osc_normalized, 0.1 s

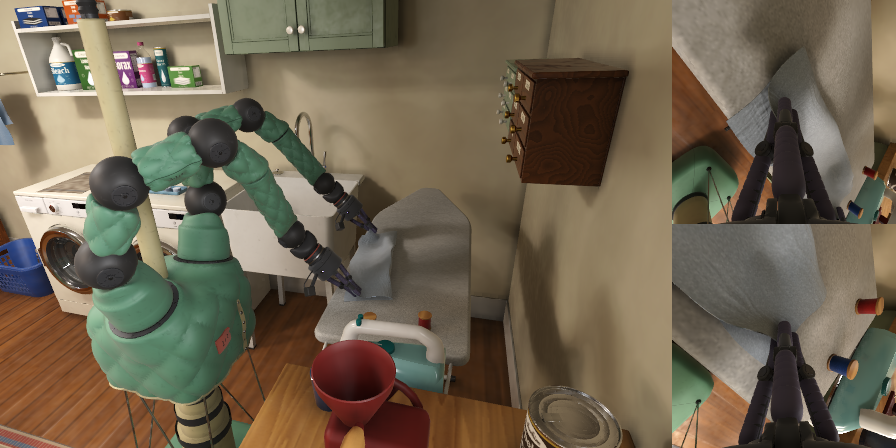R 481 180 899, 70 10 -71, 71 10 70, 6. L 450 544 914, 69 10 -72, 71 10 70, 6. Camera 737 -728 1544, -29 86 -42, 95 30 -5

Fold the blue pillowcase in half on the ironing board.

[0.000, 0.000, 0.000, 0.000, 0.000, 0.000, 0.99, 0.000, 0.000, 0.000, 0.000, 0.000, 0.000, 1.00]
